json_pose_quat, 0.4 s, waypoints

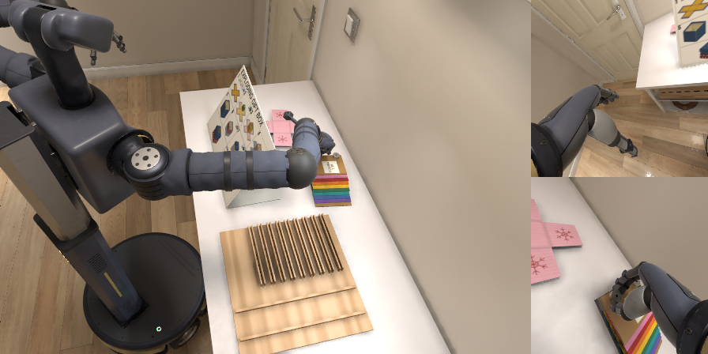R 649 -328 59, 0 0 -100, 99 -16 0, 17, tips 14 28 124, 24 61 125, 6 60 125, -10 42 56, -22 41 51. L 317 374 282, 0 0 -100, -100 0 0, 96, tips 15 12 123, 21 -106 124, 4 -106 125, -13 -107 122, -28 -104 102. Base. Camera -168 -729 1002, 50 38 -78, 66 -75 6
{"right": {"position": [0.649, -0.328, 0.059], "rotation": [0.001, 0.762, 0.648, 0.000], "gripper": 0.017, "thumb": [0.014, 0.028, 0.124], "index": [0.024, 0.061, 0.125], "middle": [0.006, 0.060, 0.125], "ring": [-0.010, 0.042, 0.056], "little": [-0.022, 0.041, 0.051]}, "left": {"position": [0.317, 0.374, 0.282], "rotation": [0.000, -0.707, 0.707, 0.000], "gripper": 0.096, "thumb": [0.015, 0.012, 0.123], "index": [0.021, -0.106, 0.124], "middle": [0.004, -0.106, 0.125], "ring": [-0.013, -0.107, 0.122], "little": [-0.028, -0.104, 0.102]}, "base": [0.000, 0.000, 0.000]}

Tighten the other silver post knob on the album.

{"right": {"position": [0.648, -0.328, 0.059], "rotation": [0.002, 0.853, 0.522, 0.001], "gripper": 0.003, "thumb": [0.016, 0.039, 0.121], "index": [0.023, 0.055, 0.123], "middle": [0.006, 0.055, 0.123], "little": [-0.021, 0.041, 0.051]}}
